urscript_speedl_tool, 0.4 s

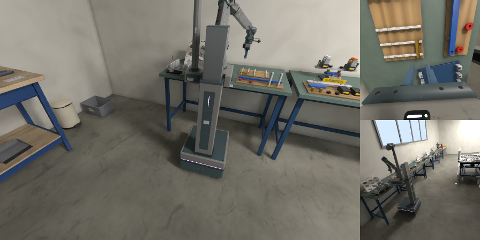R 642 386 1659, -1 100 0, -39 0 -92, 27. Base. Camera 569, 0 57 82, 100 0 0

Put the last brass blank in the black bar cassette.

speedl(in_tool([0.051, -0.018, 0.130, 0.00, 0.00, 0.00]), a=5)
rq_move(192)
set_base([0.000, 0.000, 0.000])
